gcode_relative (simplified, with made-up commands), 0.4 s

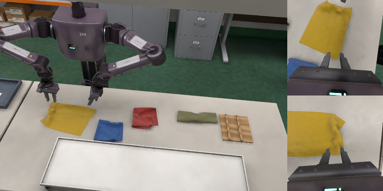R 321 -166 897, 9 0 -100, -6 -100 0, 33. L 309 73 904, 5 -41 -91, -99 -13 0, 31. Base. Camera 1401 468 2130, -69 -4 -72, -9 100 3

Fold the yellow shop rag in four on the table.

T1 G91 G1 X25.4 Y-11.8 Z7.3 A-0.2 B-2.5 C-7.5 S33.4
T2 G91 G1 X30.2 Y0.6 Z7.6 A2.6 B0.6 C13.1 S35.3
